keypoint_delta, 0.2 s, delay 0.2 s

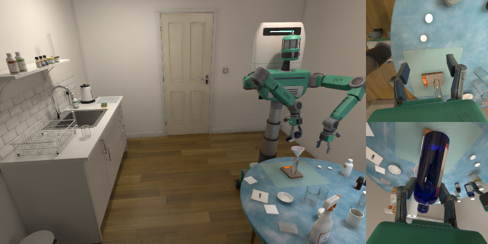R 802 705 1336, 8 94 -34, 97 0 24, 46. L 1036 832 1359, 0 100 -1, 25 -1 -97, 80. Base. Camera 1010, -1 40 92, 100 1 0

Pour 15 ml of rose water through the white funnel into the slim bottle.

R505516478500509534482510529 L476386483500502503500500503 B500500500
